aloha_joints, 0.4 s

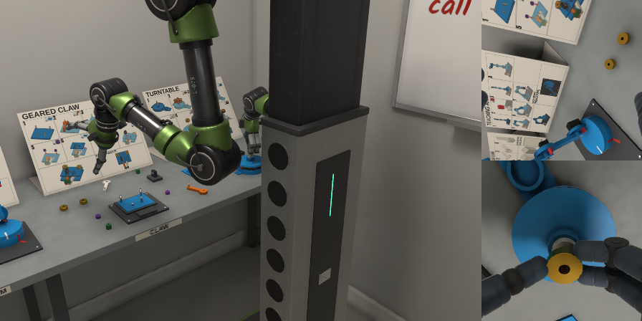R joints 3 -18 114 -16 -59 -154, 411 -268 73, 0 0 -100, -90 43 0, 19, tips 0 -18 129, 12 17 130, -12 18 130. L joints 19 -16 133 1 -100 -4, 464 341 232, 80 21 -56, -54 -14 -83, 126, tips 0 75 145, 12 -74 147, -12 -74 147. Torso joints 686. Base. Camera -733 751 692, 70 -59 -39, -65 -76 -1
[0.331, -0.281, 2.313, 0.020, -1.751, -0.067, 1.00, 0.000, 0.075, 0.145, 0.012, -0.074, 0.147, -0.012, -0.074, 0.147, 0.061, -0.309, 1.981, -0.284, -1.028, -2.695, 0.15, 0.000, -0.018, 0.129, 0.012, 0.017, 0.130, -0.012, 0.018, 0.130, 0.686, 0.000, 0.000, 0.000]

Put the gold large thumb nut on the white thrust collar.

[0.330, -0.281, 2.313, 0.020, -1.752, -0.066, 1.00, 0.000, 0.075, 0.145, 0.012, -0.074, 0.147, -0.012, -0.074, 0.147, 0.059, -0.306, 1.972, -0.287, -1.024, -2.690, 0.03, 0.000, -0.013, 0.126, 0.012, 0.013, 0.128, -0.012, 0.012, 0.128, 0.686, 0.000, 0.000, 0.000]
